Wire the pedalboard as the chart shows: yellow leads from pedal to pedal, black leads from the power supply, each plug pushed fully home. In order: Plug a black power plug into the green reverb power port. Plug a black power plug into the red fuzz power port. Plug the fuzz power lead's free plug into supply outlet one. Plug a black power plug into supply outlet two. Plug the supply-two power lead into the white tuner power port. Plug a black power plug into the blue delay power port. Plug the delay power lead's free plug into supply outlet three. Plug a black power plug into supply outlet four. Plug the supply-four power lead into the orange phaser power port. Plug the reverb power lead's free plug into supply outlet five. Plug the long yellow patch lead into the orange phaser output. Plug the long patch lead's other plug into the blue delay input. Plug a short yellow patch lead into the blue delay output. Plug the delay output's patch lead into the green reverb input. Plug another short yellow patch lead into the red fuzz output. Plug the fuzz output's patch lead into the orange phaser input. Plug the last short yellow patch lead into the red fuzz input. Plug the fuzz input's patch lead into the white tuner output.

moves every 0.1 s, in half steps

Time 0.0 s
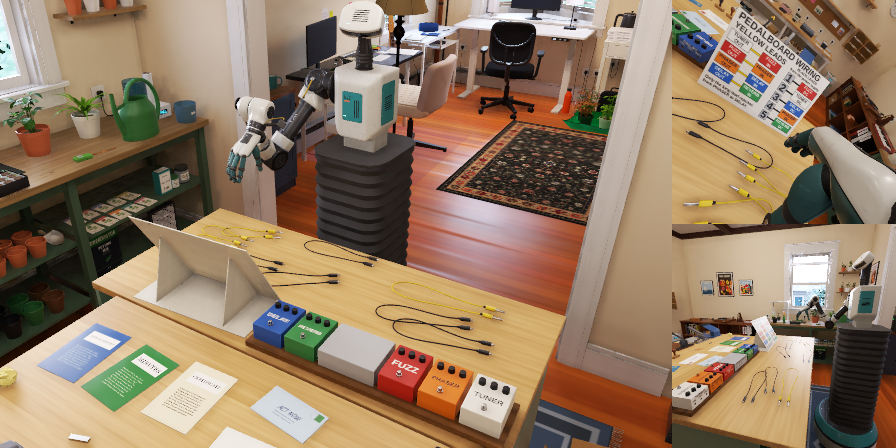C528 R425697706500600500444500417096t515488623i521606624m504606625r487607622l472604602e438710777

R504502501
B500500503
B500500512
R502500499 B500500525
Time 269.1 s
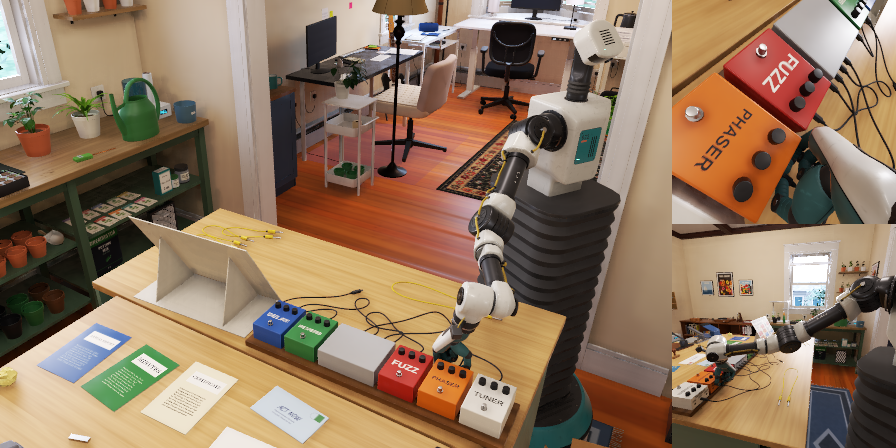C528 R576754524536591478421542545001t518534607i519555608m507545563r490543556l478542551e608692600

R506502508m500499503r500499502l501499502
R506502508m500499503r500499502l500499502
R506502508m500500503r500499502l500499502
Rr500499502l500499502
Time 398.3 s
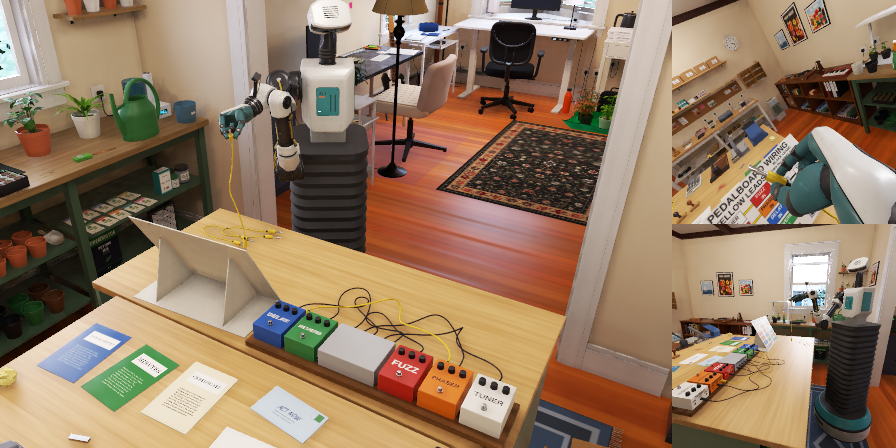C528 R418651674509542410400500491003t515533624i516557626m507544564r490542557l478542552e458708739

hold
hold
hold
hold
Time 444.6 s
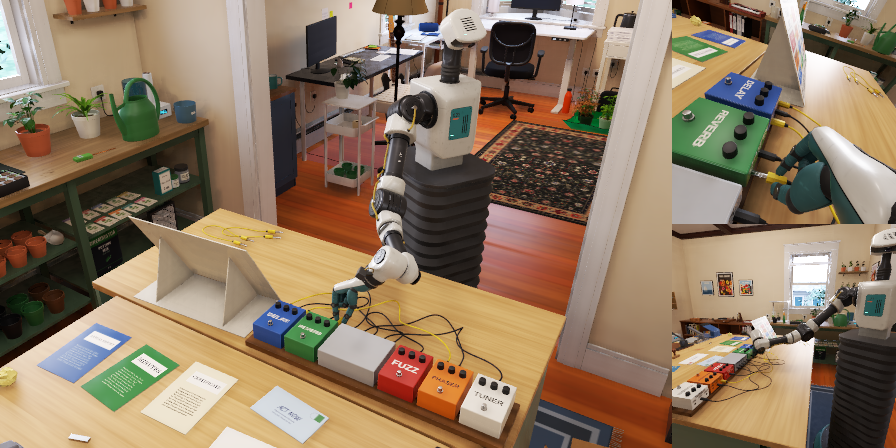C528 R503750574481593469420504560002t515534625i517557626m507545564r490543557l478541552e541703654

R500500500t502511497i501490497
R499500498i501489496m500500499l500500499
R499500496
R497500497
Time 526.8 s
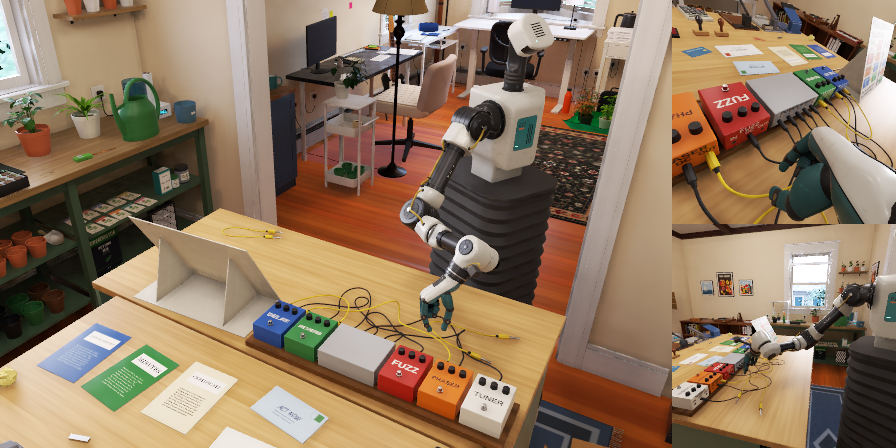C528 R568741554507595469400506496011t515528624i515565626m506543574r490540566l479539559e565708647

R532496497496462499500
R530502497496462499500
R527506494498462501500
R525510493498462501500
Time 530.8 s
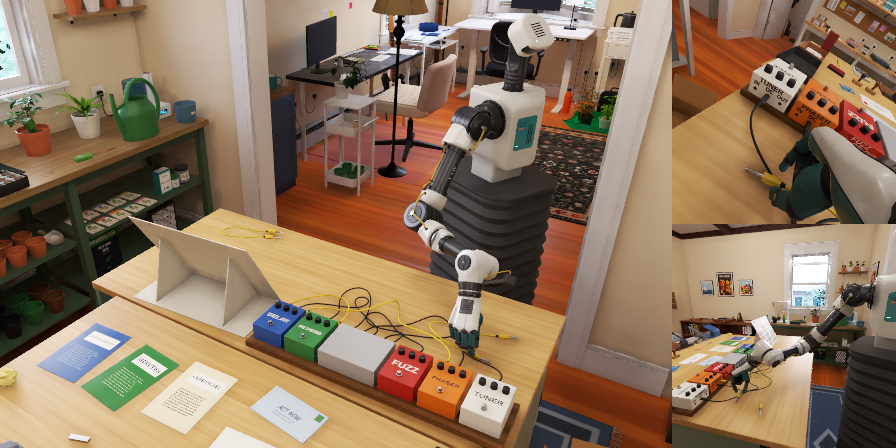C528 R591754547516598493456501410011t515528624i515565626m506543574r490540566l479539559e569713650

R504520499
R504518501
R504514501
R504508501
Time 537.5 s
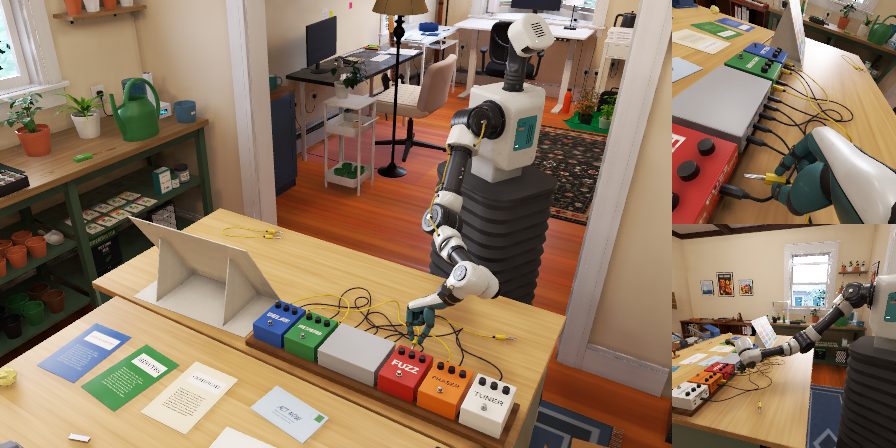C528 R553749552484594469421507561001t514534624i518555626m506545562r490542556l478542551e581706632

R495504496500506500500
hold
hold
hold
hold
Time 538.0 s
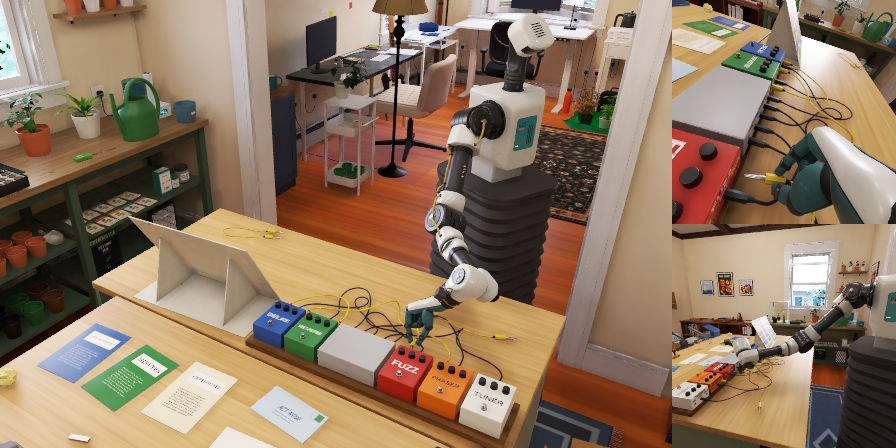C528 R553750551483594470423507563001t514534624i518555626m506545562r490542556l478542551e582705630

hold
hold
R499498502
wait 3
R500502500498504501500
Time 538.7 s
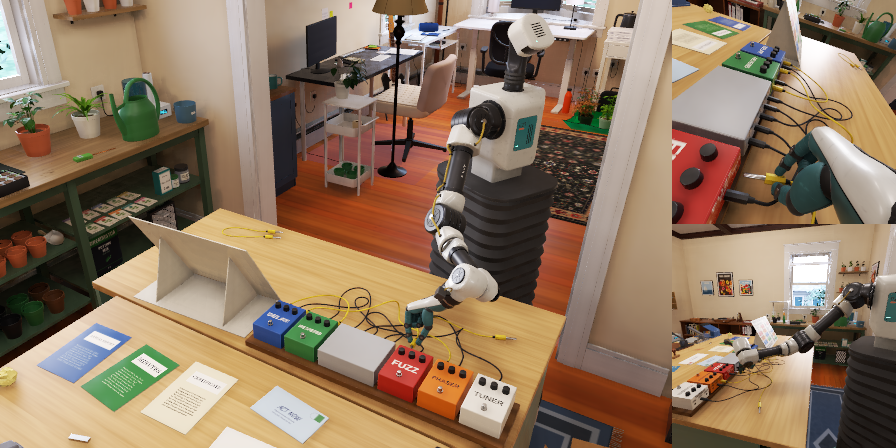C528 R552749551483594470423507563001t514534624i518555626m506545562r490542556l478542551e582705630

R500504500495508503500
R501504498495512503500
R499504498495510503500
R497502497498506501500
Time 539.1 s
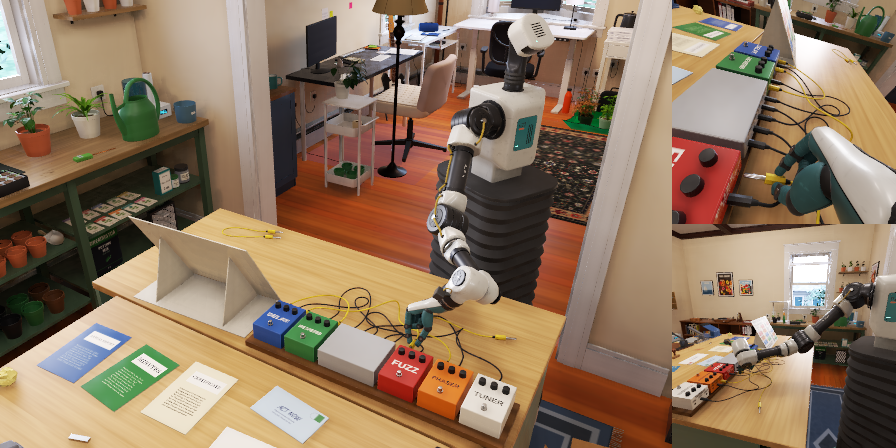C528 R552750550480593468427507568001t514534624i518555626m506545562r490542556l478542551e584705629

hold
hold
hold
R499500502
R498500499
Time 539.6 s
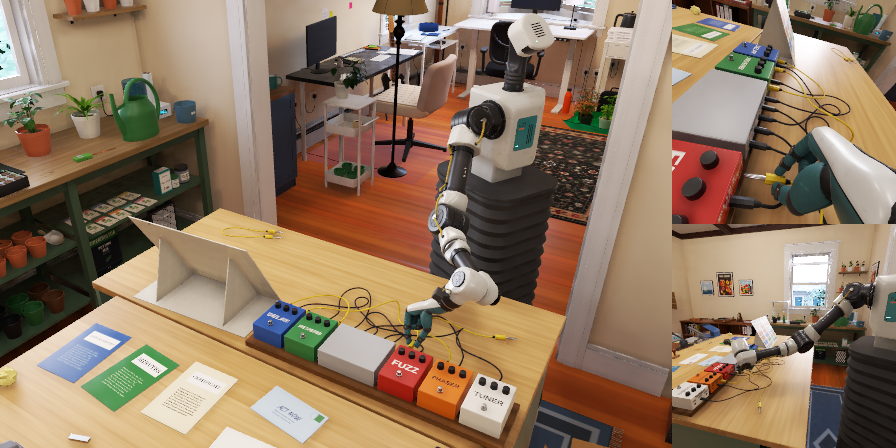C528 R551750550479592468427507568001t514534624i518555626m506545562r490542556l478542551e584704628

R499500498
R499500498
R499502498
R497500497
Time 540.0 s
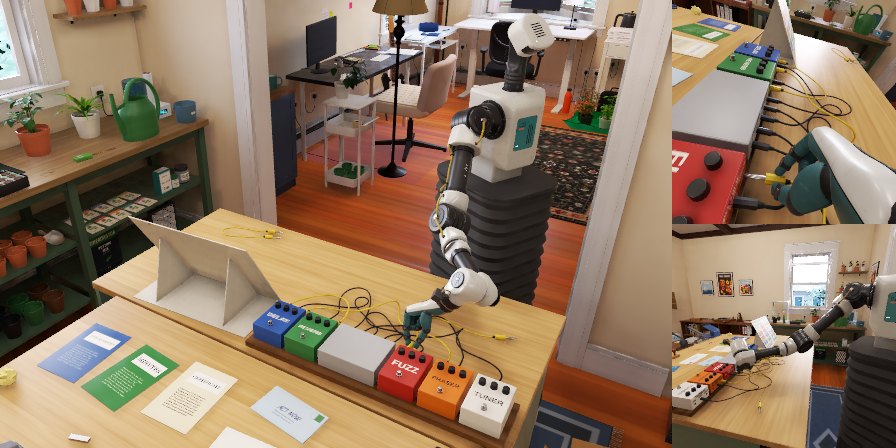C528 R551750549479592468427507568001t514534624i518555626m506545562r490542556l478542551e585704627

R497500495
R497500495
R499500496
R499500498
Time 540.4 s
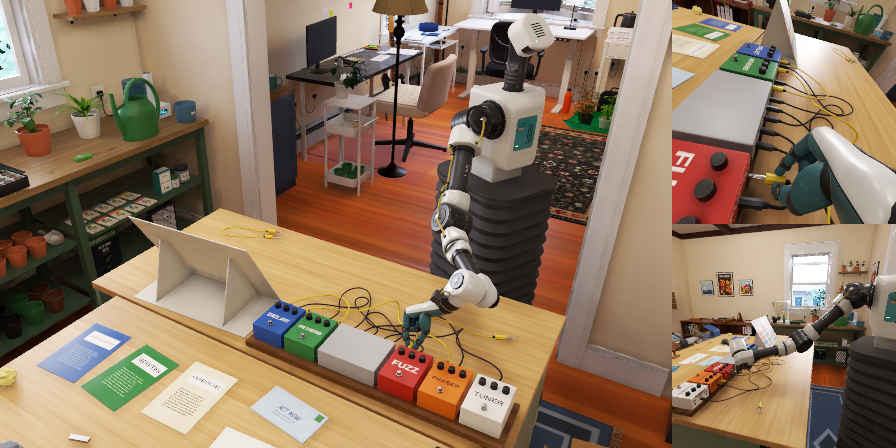C528 R550750548479593468427507568001t514534624i518555626m506545562r490542556l478542551e586702626

hold
hold
hold
R500500500t503520493i501480491
R499500498t504521493
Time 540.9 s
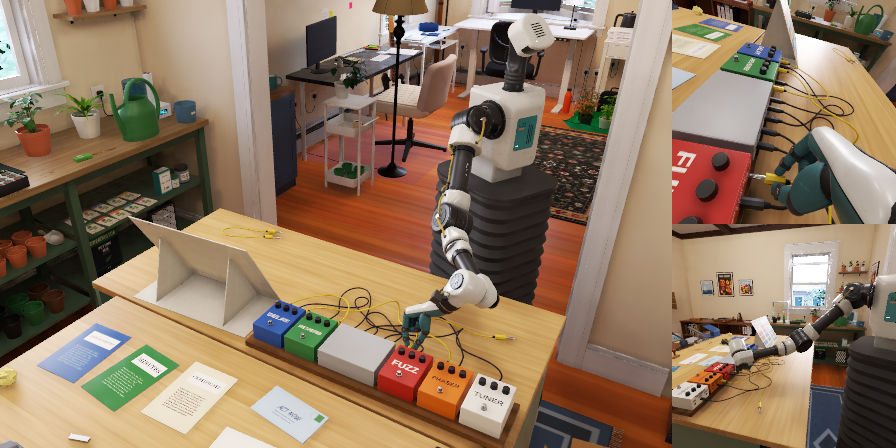C528 R550750547479592468427507568001t514534624i519555626m506545562r490542556l478542551e586702626

R497500495i501479491
R497500495t503518494i498481492
R498500493t504520493i500479491
R495502494t505514496i501485494
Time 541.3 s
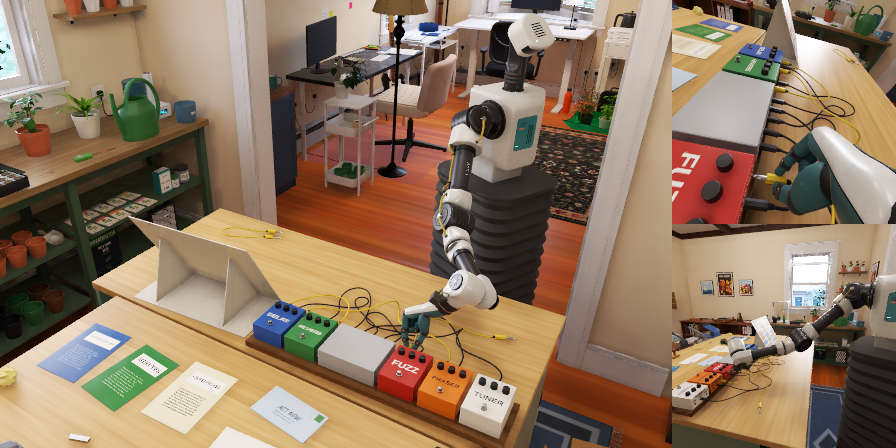C528 R549750546479593468427507568000t513535624i518556626m506545562r490542556l478542551e587701624

R496502493t506516495i501482493
R494502492t507518494i504481492
R495502490t508520493i504479491
R495502490i502479490
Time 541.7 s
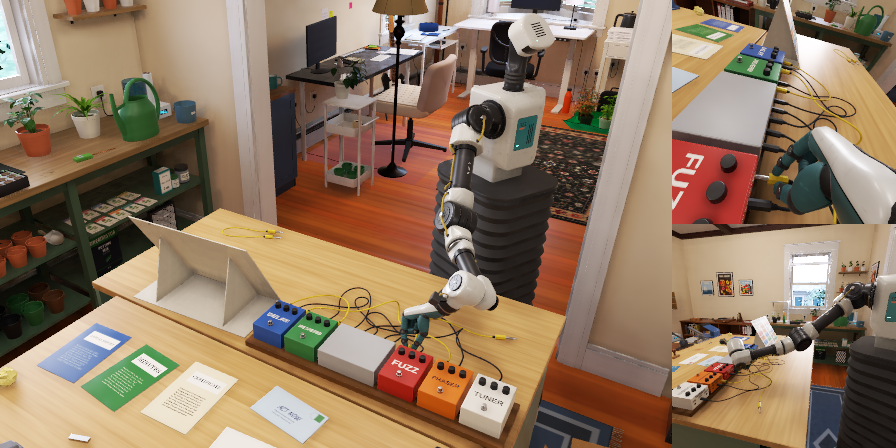C528 R549750545479593468427507568000t512536624i522554626m506545562r490542556l478542551e588699622

R496504493t507516494i497484492r500501500
Rt502507498i500491496m500500501
R501512498t503508497i502489495m500500502r500500501l500500501
hold
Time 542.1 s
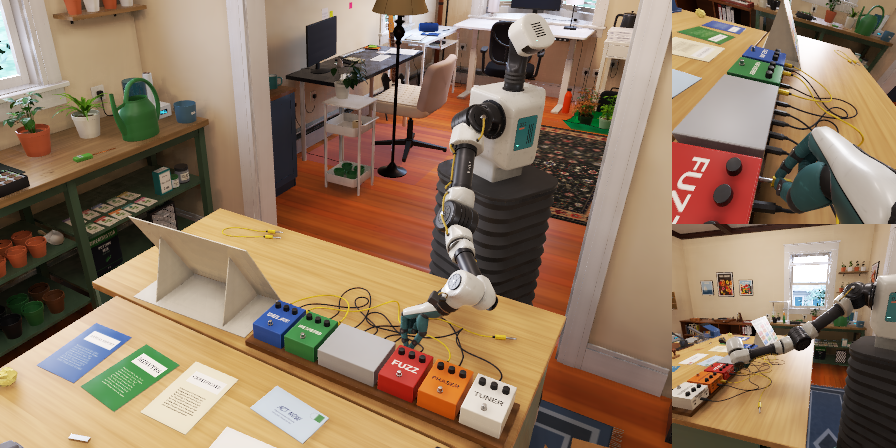C528 R548749544479592468427507568000t513540622i517551625m506545563r490543556l478542551e589698621

Rt503510496i502487494
hold
Rt504512496i503485494
R502512501500496500500t504510496i503487494l501499500
R503512503500484500500t503502499i500497498m500500502r500500502l500500501
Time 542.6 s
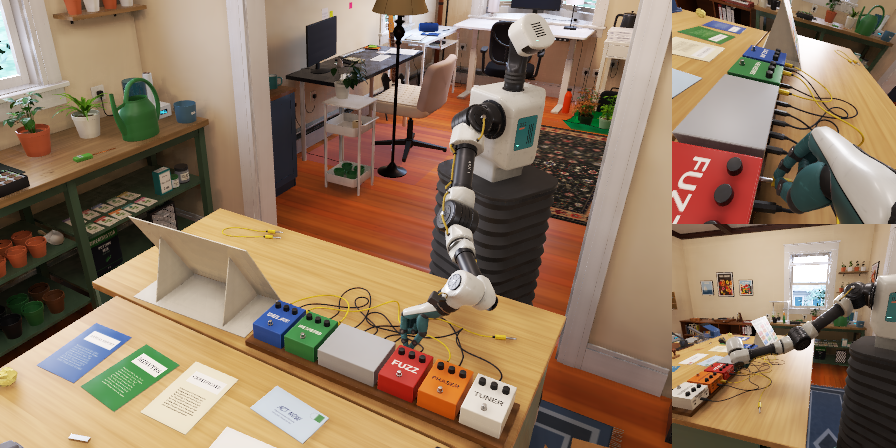C528 R548749544479592468427507568000t513541622i520550625m506545564r490543557l478541552e589698622

R503512505500476500500t502493502i496508500m500498508r500498507l500499504
R503512509500472500500t502490502i496512501m500499509r500499505l501498507
R505512510500478500500t501489503i497512502
R503508509t500490502i497510501r500500502l501499503
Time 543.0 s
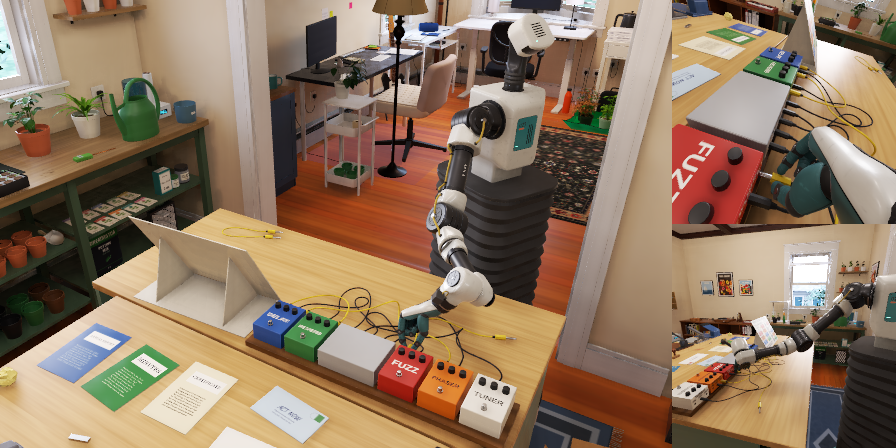C528 R549750545485592465417507555005t515532624i516561625m506543573r490541563l479539558e583704629

R503502505500496500500i499503500m500500501r500500502l500500501
R505500506t500499500i500499500r500500502l500500501
Rt500502500r500500502
R503500505
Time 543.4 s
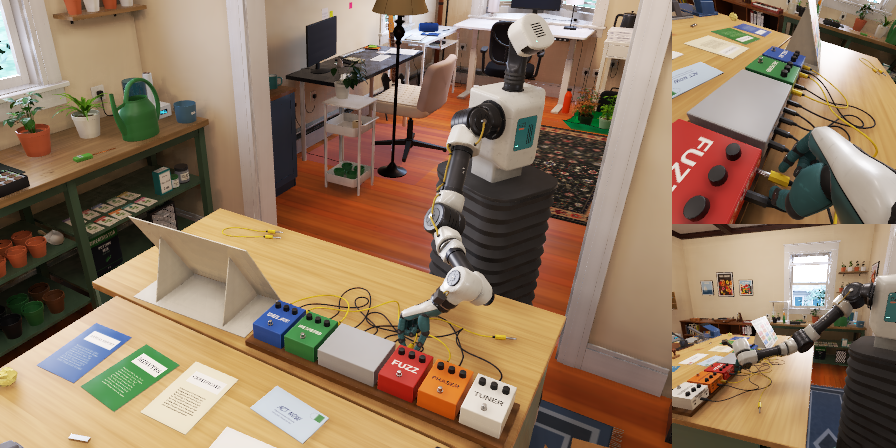C528 R549750545485592464416507554010t515529625i515563626m507543574r490541565l478539560e582705630

Rr500499501
hold
hold
Rt500506500i501494500
hold
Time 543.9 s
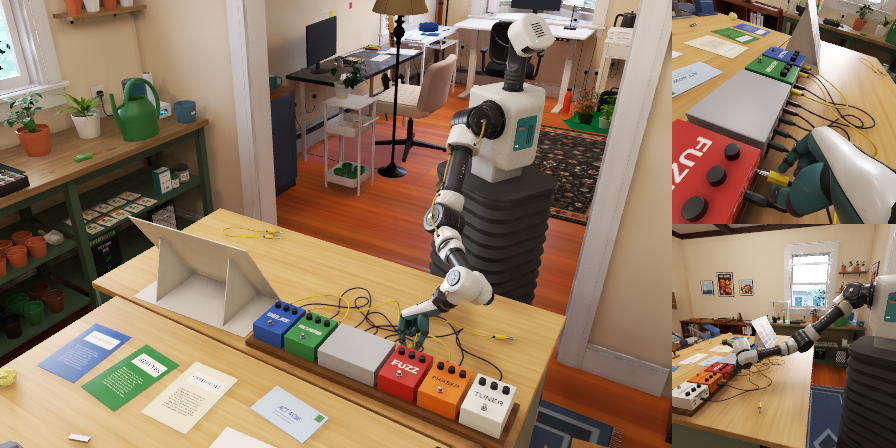C528 R549750546485592464416507554008t515531625i515563626m507543574r490540566l479539560e581705630

Rt500506500i501493500
Rt500503499i500497499
Rt501515495i502485495m500500499r500500499l500500499
Rt503527489i505474488m500500497r500500497l501500497
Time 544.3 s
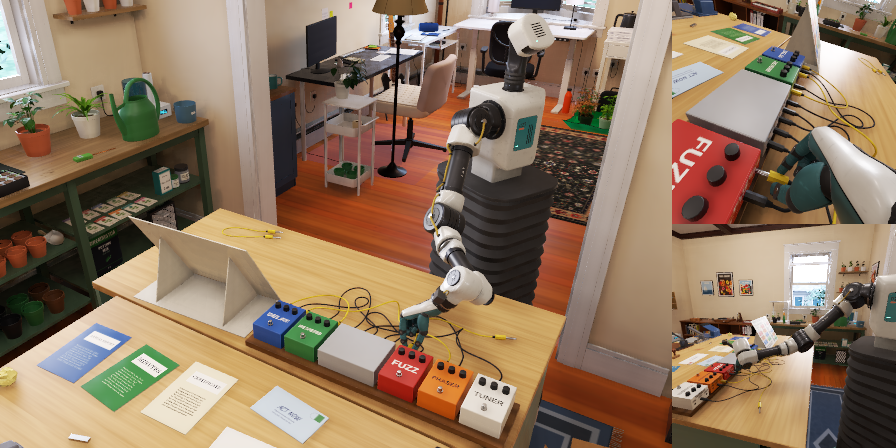C528 R549750546485592464416507554002t515534625i516558626m507543574r490540566l478539560e581705630

Rt504535483i507467482
Rm500500497r500500497
Ri507467482m500500497r500500497l501500497
Rm500500497
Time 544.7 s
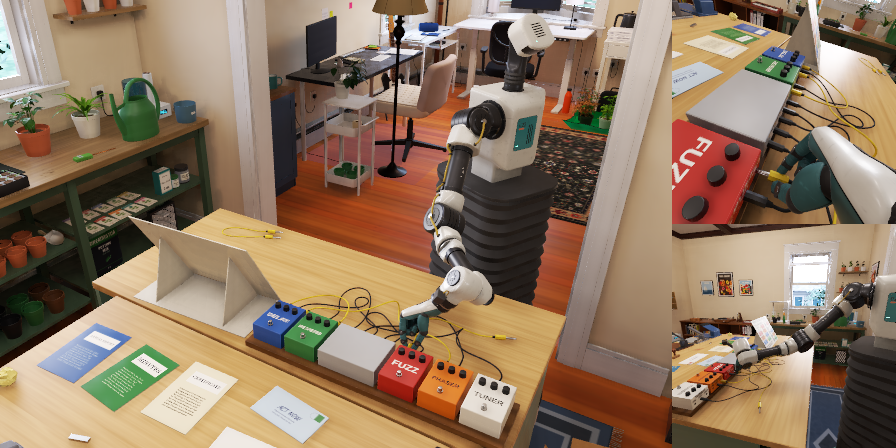C528 R549750546485592464416507554000t515535624i516557626m507544571r490540563l479539557e581705630

Rm500500497r500500497
Rm500500497r500501497l500500498
hold
R500500500m500500497r500501497l500501498
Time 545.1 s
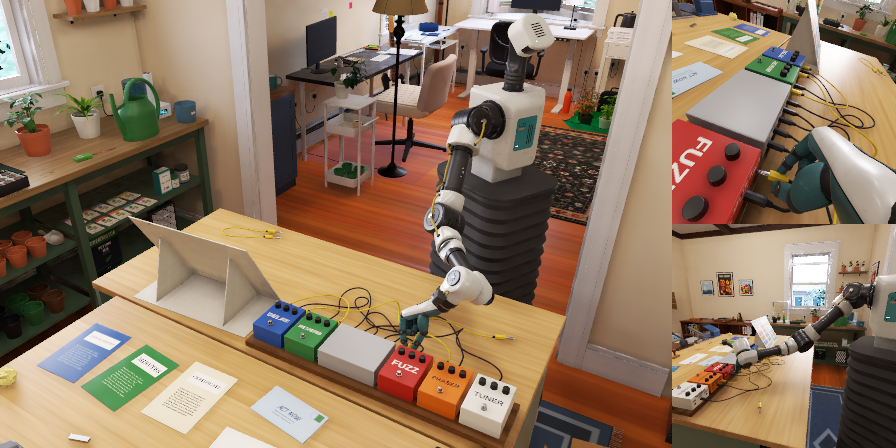C528 R549750546485592464416507554000t515536624i516557626m507544567r490540559l479539554e581705630

R499500498
Rm500500497r500501498
R497500495m500501498l500501499
R496500493
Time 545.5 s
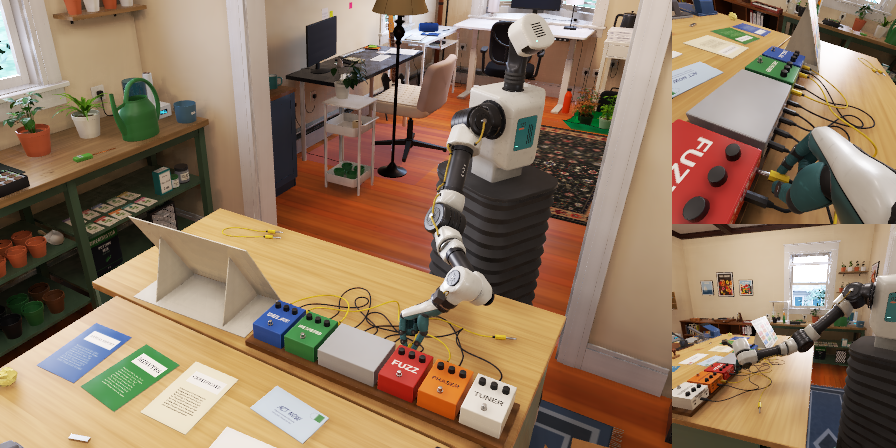C528 R549750545485592465416507554000t514536624i516558626m507544564r490541557l479540552e582704629

R495500490
R495500488t506533484r500501499l500501499
R494498486
R492498485
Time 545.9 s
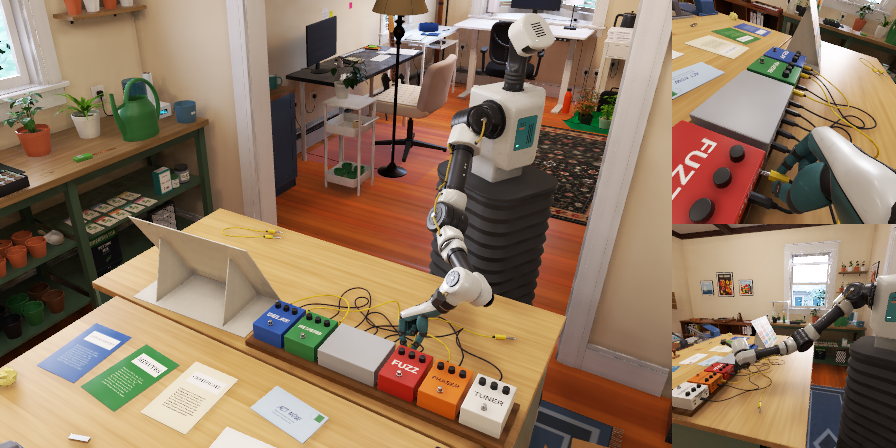C528 R548750544486592465416507554000t514536624i516558626m507545563r490542556l478541551e583703627

R495500490
R493500488
R491500487
R492500485
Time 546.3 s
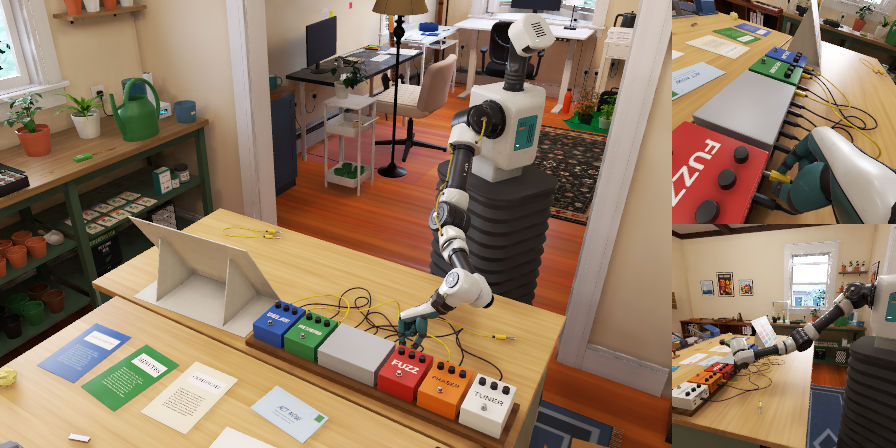C528 R548750543486593465416507554000t514536624i516558626m507545563r490542556l478542551e584702626

hold
hold
hold
R493500489t509534483i507466481r499501500
R491500487
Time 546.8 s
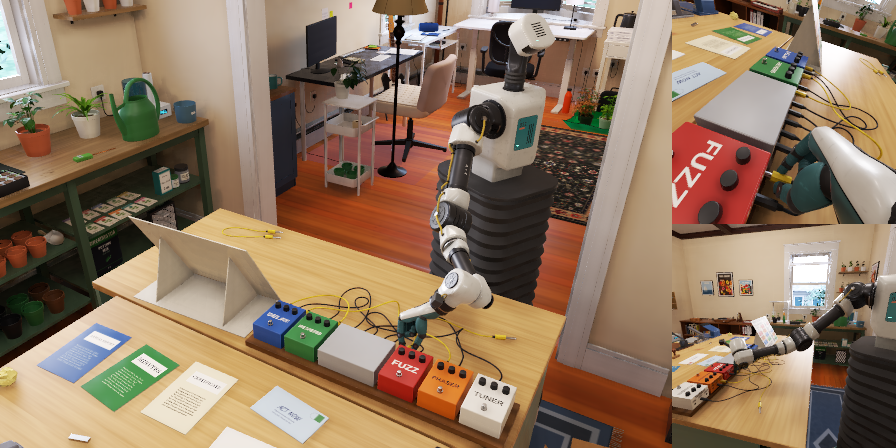C528 R548750543486593465416507554000t512536624i516558626m507545563r490543556l478542551e585701625

R492500485
R492500485t507534483
R492500485
R493500488
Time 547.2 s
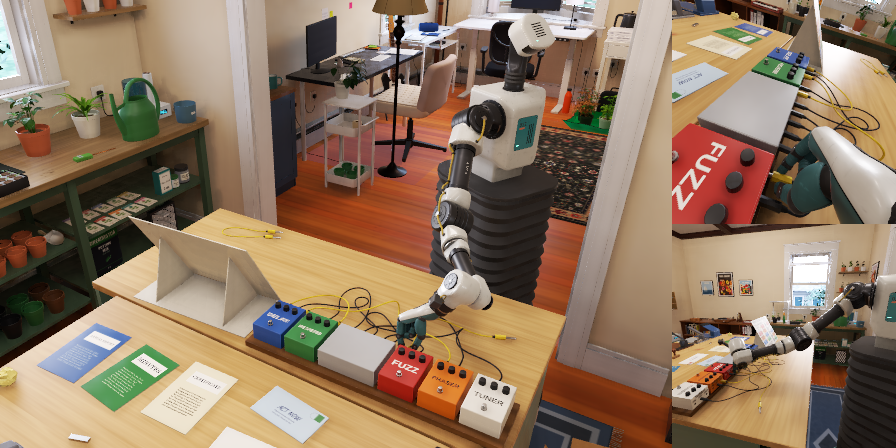C528 R547750541486593465416507554000t511536624i516558626m507545563r490543556l478542551e586700624

R493500488
R493500488
R493500488
R493500488
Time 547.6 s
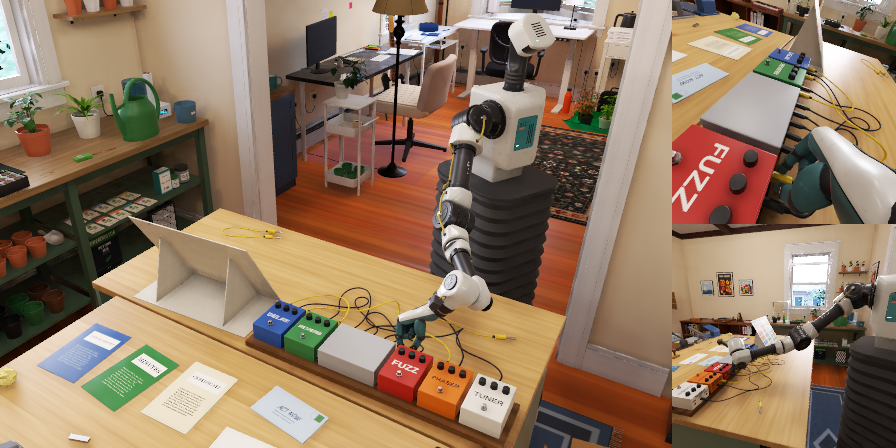C528 R546750540486593465416507554000t511536624i516558626m507545563r490543556l478542551e586699623

R493500488
R493500488
hold
hold
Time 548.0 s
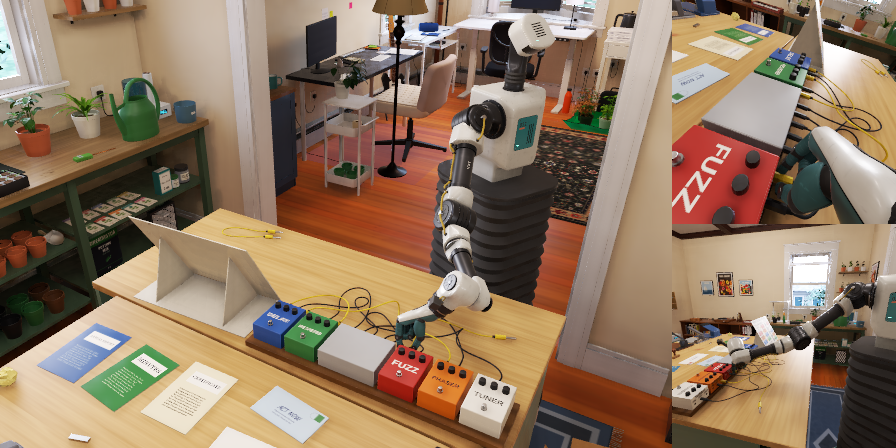C528 R546750540486593465416507554000t510536624i516558626m507545563r490543556l478542551e587698622

R495502490
Rt510534484
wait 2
R496502493t510528488i506472486m500500499
R499502498t509521493i504479491
R500502500t508516495i503483494
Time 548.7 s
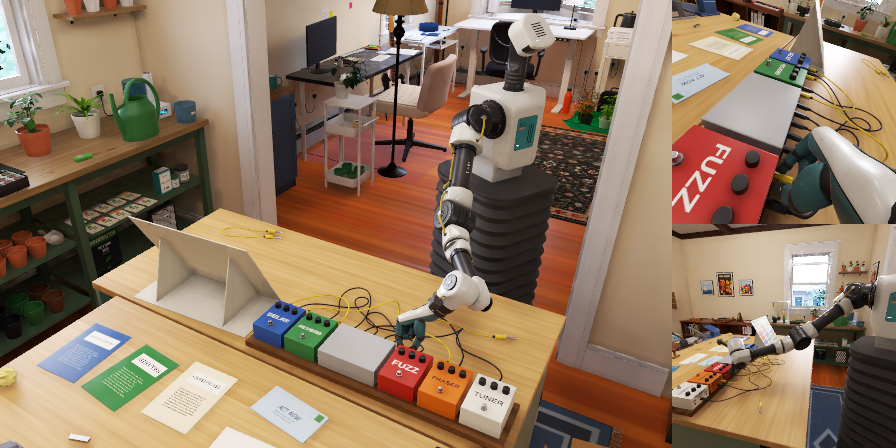C528 R546750540486593465416507554001t511536624i516558626m507545562r490543556l478542551e587699622

R499502502t507513496i502486495
R501502504t507511497i502489496
R502502507t506509498i501490497
R504502507t505509498i501492497m500500501l500500501
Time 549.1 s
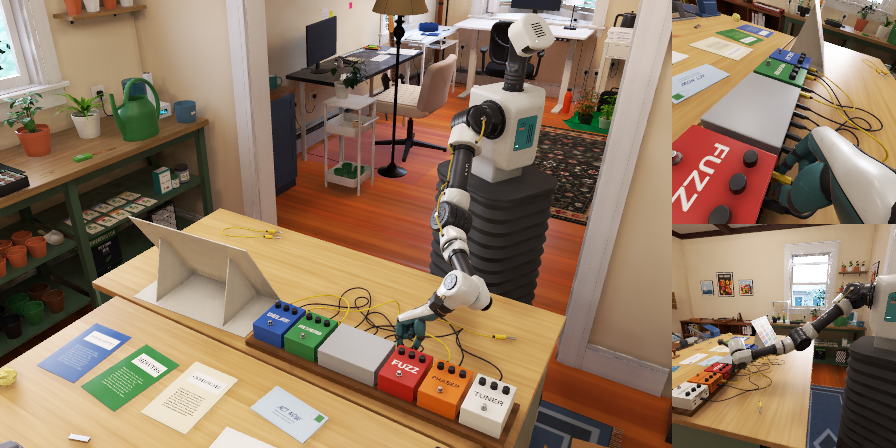C528 R546750540485592464416508554002t512534624i516558626m507545562r490543556l478542551e585700624

R503502509t504508498i501493498m500500502r500499501
R505502510i501494498r500499502l501499502
R505500510t502507498m500499503r500499502l501499502
R505500510t500507498r500499502l501499502
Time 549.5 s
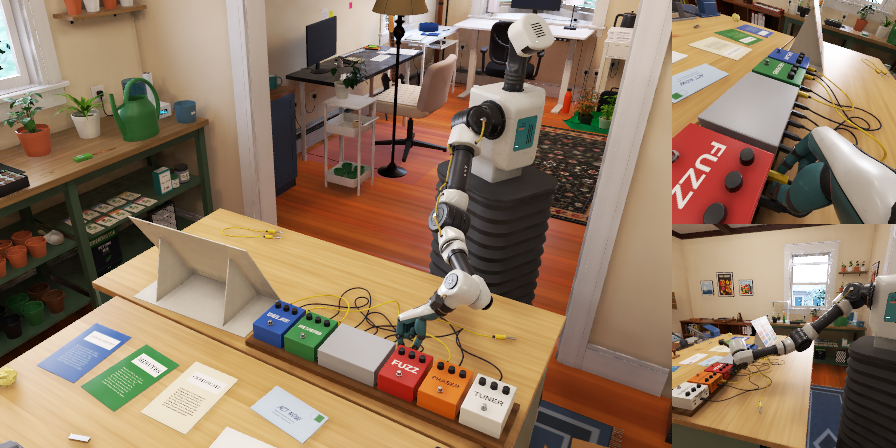C528 R547750541485592464416507554003t516534625i516558626m507545565r490542558l478541552e584702626

R503500509m500499503r500500502
R503500509t498507498r500500502l500499502
hold
Rt497507498m500500501
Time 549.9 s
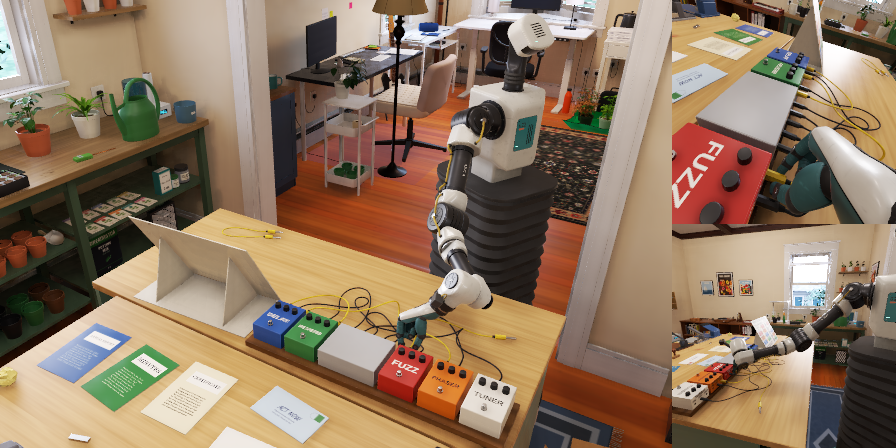C528 R547750542485592464416507554002t516533625i516558626m507544567r490542560l478540555e584702627

hold
Rr500499501
Rt499503499i500497499
Rt501500500i500500501r500500499
Rt501498500i500502500r500501499
Rt501496500i500504500
Rt499495500i499506499m500500501r500500502l500500501
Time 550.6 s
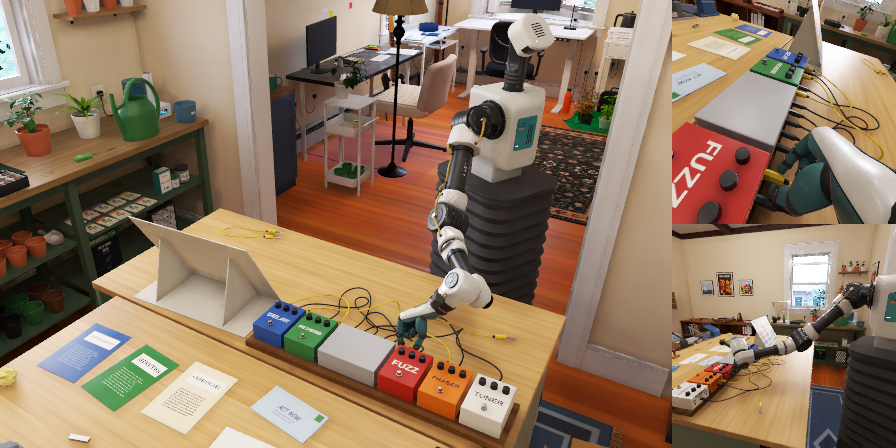C528 R547750543485592464416507554007t516530625i516561626m507544568r490542560l478540555e584702627

Rt499497499i499505499m500500502l500500502
Rt499500500i499502500l500500503
Rt499501500m499500502r500500502
R503496505t499501500m499500502r500500502
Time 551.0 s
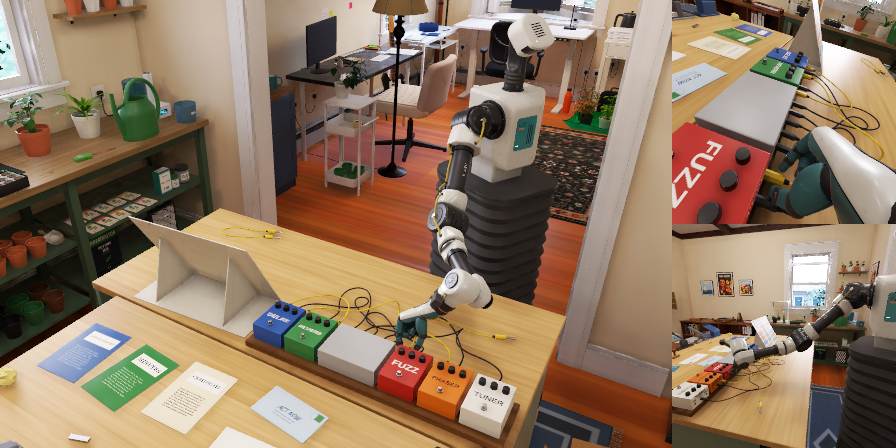C528 R547750543485592464416507554010t515529625i515564626m506543570r490541563l478540558e584702627

R506490508500498500500r500500502l501500501
R512482516500496500500m500500502r500500502l501500501
R522470523500492500500m500500502
R536466526500486500500m500500502r500499501
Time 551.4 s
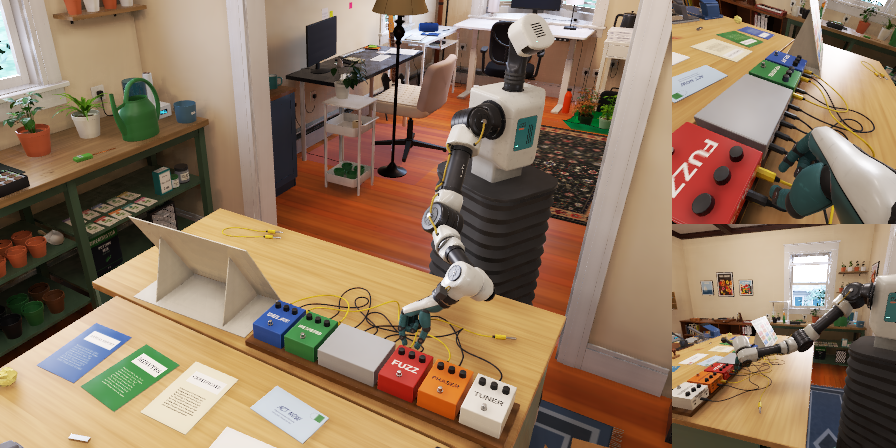C528 R550746545487592464414507550009t515530624i515564626m506543573r490541565l479540559e580704630

R547468523500478500500m500500502r500499501l500499501
R556474517499470502500
R561478512499466502500
R564482509499464502500
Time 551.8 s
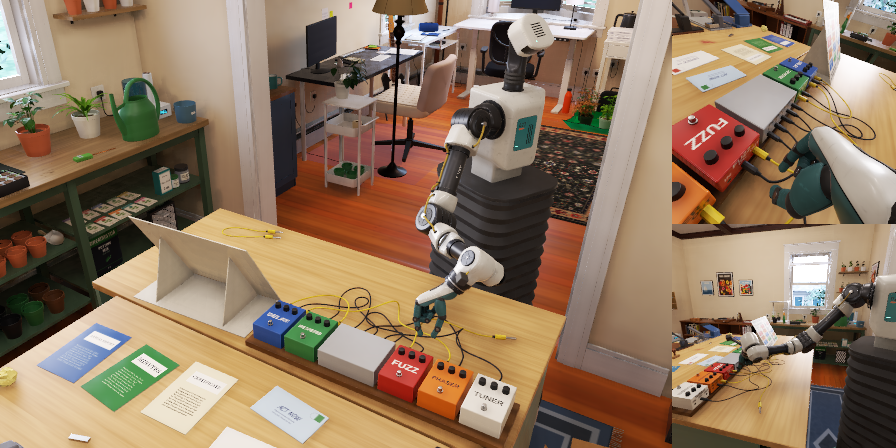C528 R560741548492592462407507535009t515530624i515564626m506543574r490540566l478539560e577708637

R565484505499462502500
R565488505500462500500
R565486507500460500500
R562488508498462499500
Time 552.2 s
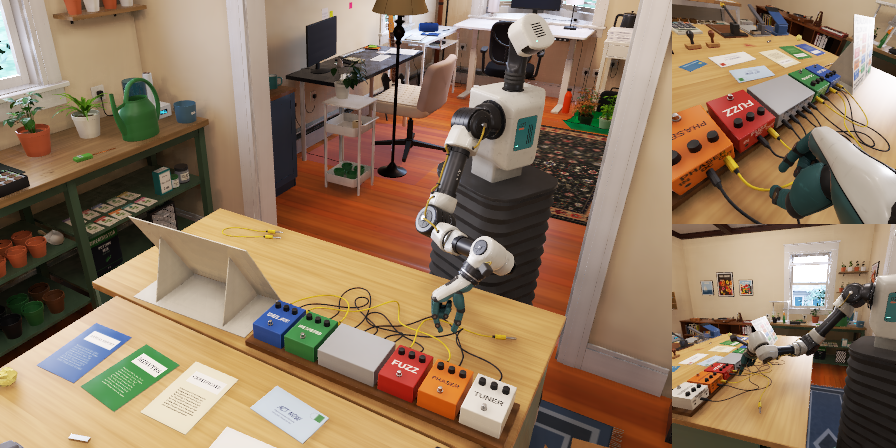C528 R574738549503592461400506506009t515530624i515564626m506543574r490540566l478539560e577712642

R555492510498462501500
R548498514499462502500
R538504518499460502500
R532508520499462502500
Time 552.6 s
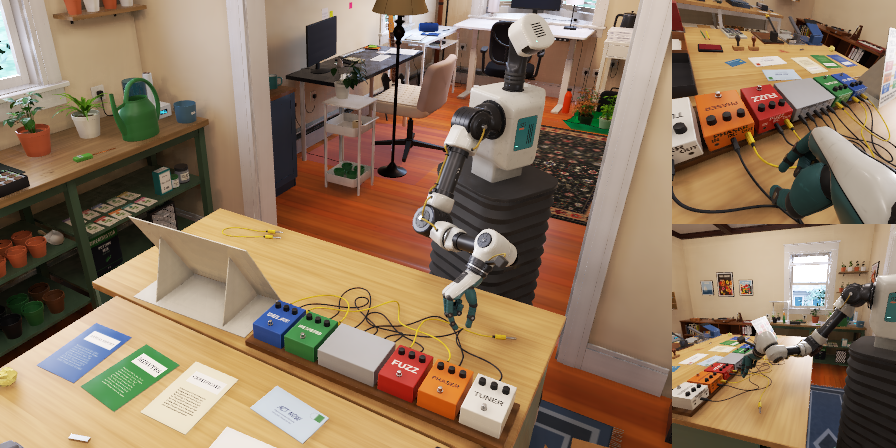C528 R583737552511592462401505484009t515530624i515564626m506543574r490540566l478539560e576715648

R527510523498462501500
R524510524500462500500
R524510524500460500500
R525510522500462500500
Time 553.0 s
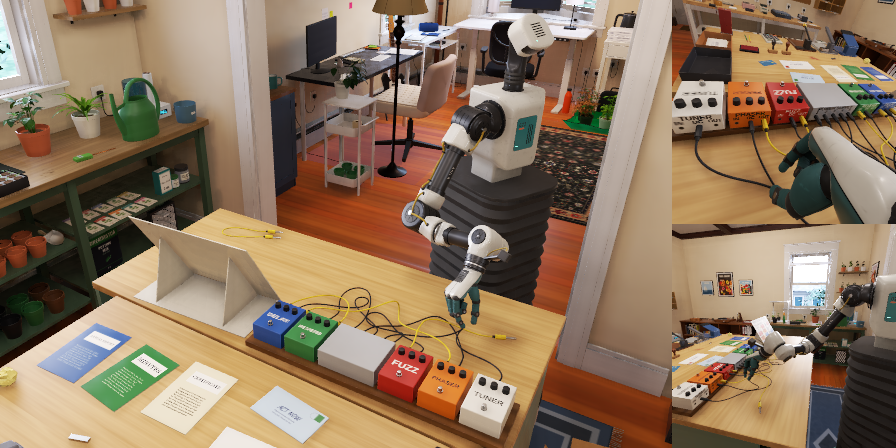C528 R588739557521592466411504456009t515530624i515564626m506543574r490540566l478539560e568714655

R525512522498462501500
R525512522498462501500
R526512525499462502500
R526512525500462500500
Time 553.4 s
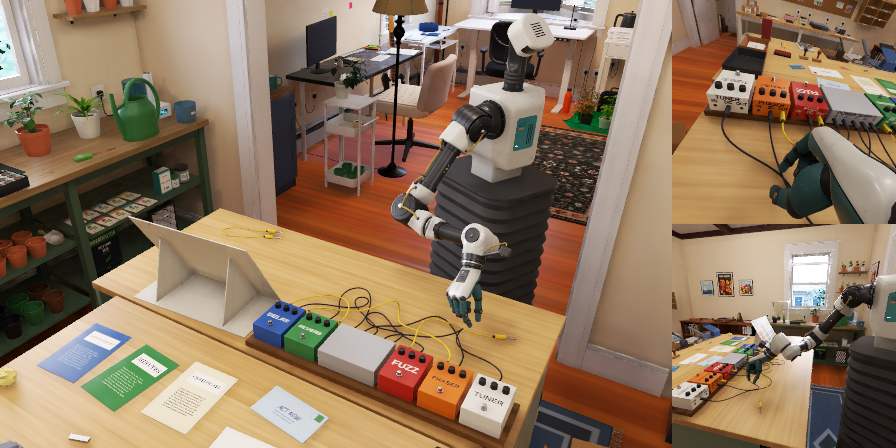C528 R593741562528592472425502434009t515530624i515564626m506543574r490540566l478539560e560711661

R527512523500462500500
R525512520500462500500
R525512520499462502500
R525512520499462502500
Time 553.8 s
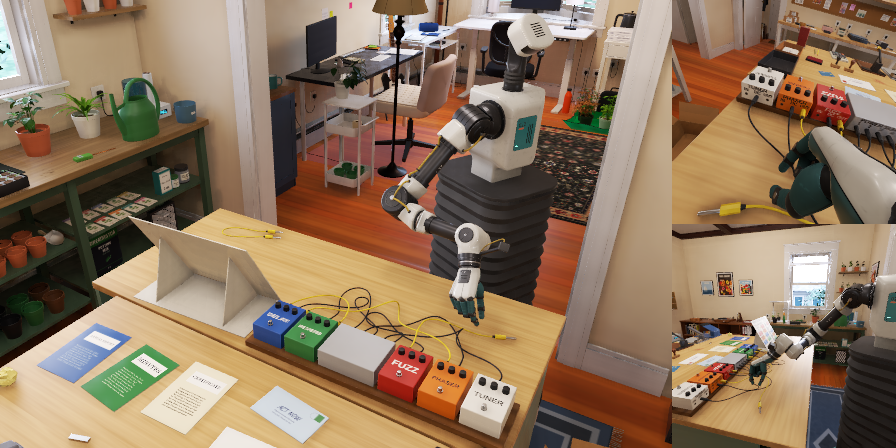C528 R598743566533592480444502417009t515530624i515564626m506543574r490540566l478539560e552706664

R527514523499462502500
R527512523498462501500
R529512521498462499500
R527512521500462500500
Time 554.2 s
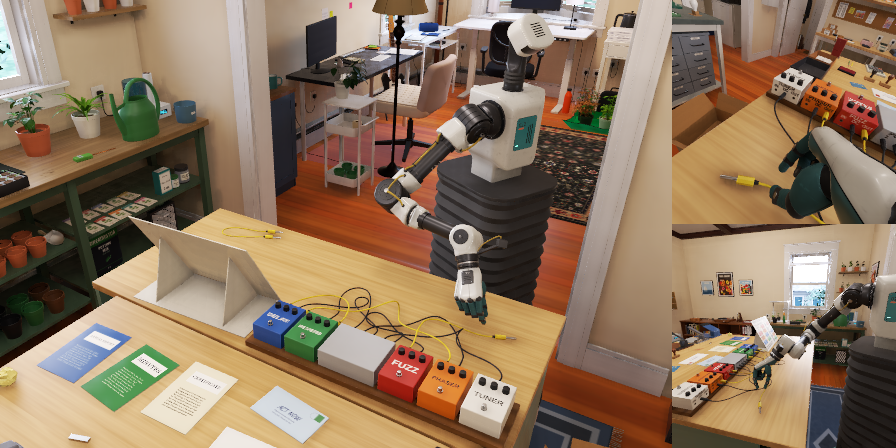C528 R603745571537592488468501405009t515530624i515564626m506543574r490540566l478539560e546701666

R527512521499462502500
R525512520499464502500
R526512516499466502500
R521510513500474500500
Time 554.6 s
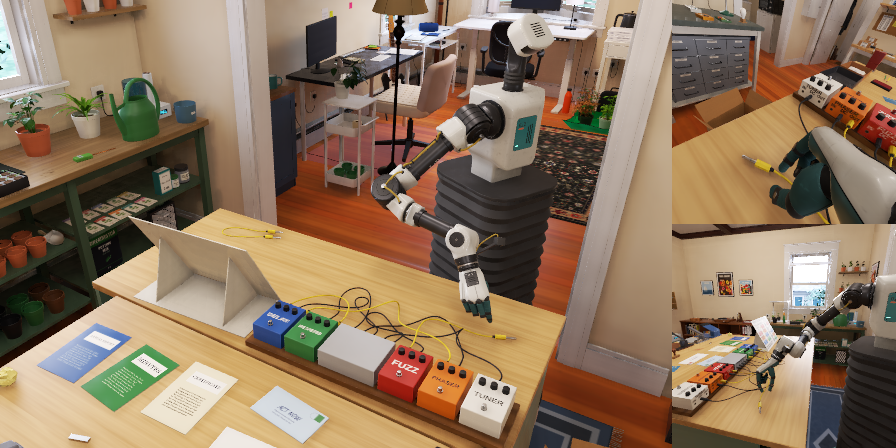C528 R607747575537593497491500400009t515530624i515564626m506543574r490540566l478539560e543697666

R516508509500482500500
R509504505500490500500
hold
hold
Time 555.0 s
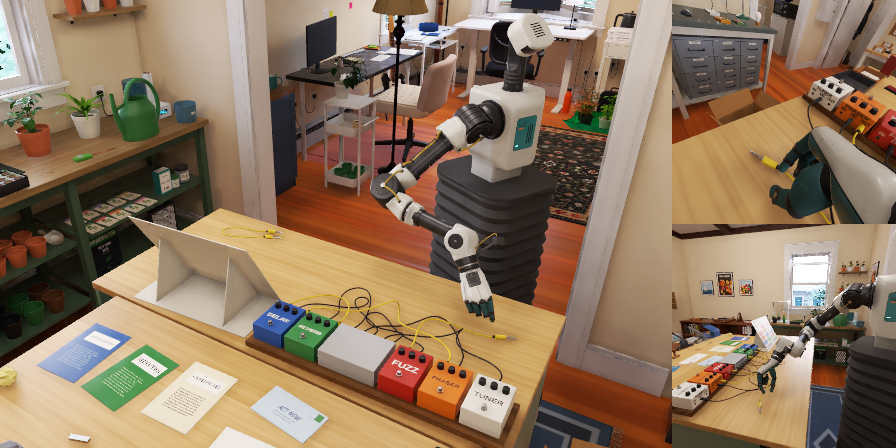C528 R608748576538593499497500400009t515530624i515564626m506543574r490540566l478539560e542696665

hold
hold
hold
R505506497
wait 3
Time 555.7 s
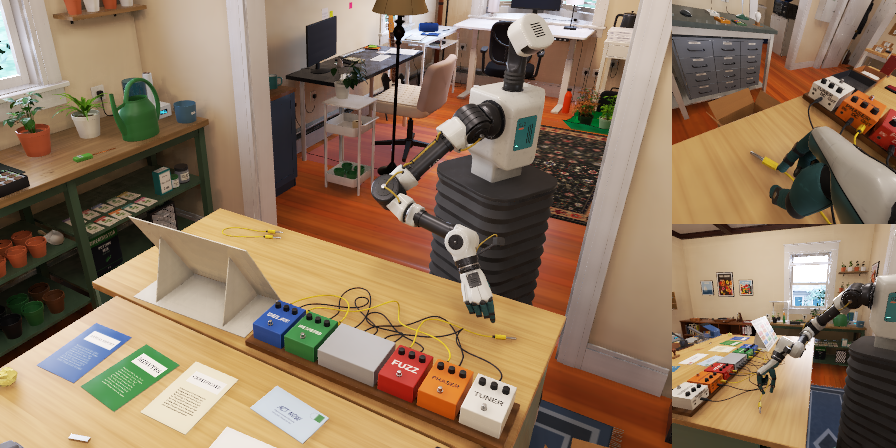C528 R609748576538593499497500400009t515530624i515564626m506543574r490540566l478539560e543697665

B501501499
B508504494
B519508486
B530513476
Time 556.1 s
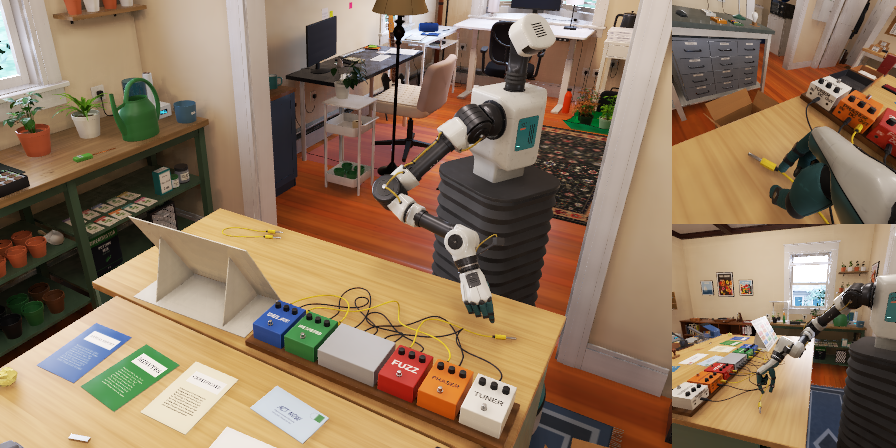C528 R608748575538593498495500400009t515530624i515564626m506543574r490540566l478539560e545697665

B537516470
B539517470
B533515474
B522510482
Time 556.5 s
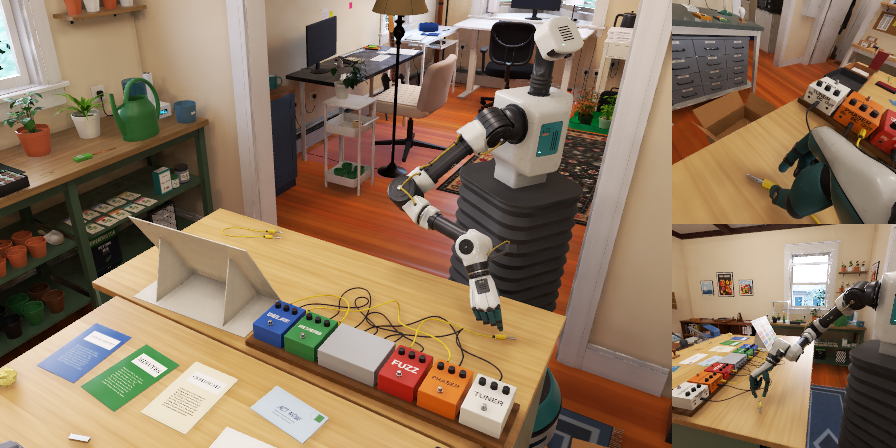C528 R612748567537593495487500401009t515530624i515564626m506543574r490540566l478539560e555697664

hold
hold
hold
hold
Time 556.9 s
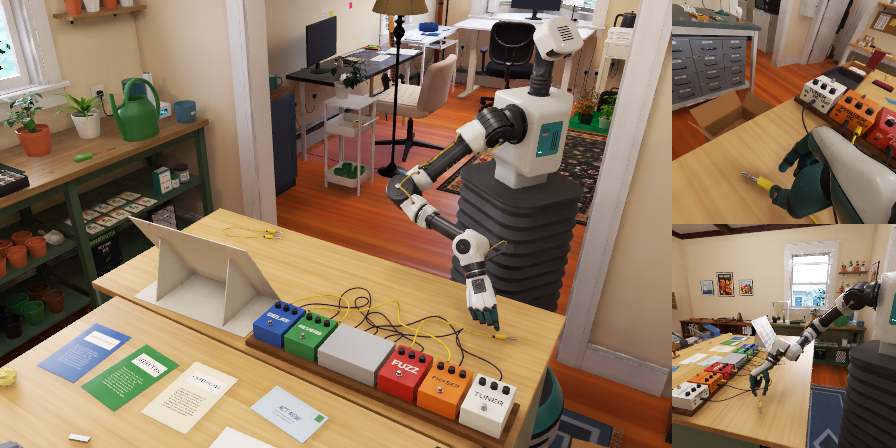C528 R610748567537593495486500401009t515530624i515564626m506543574r490540566l478539560e555696663

hold
hold
hold
hold
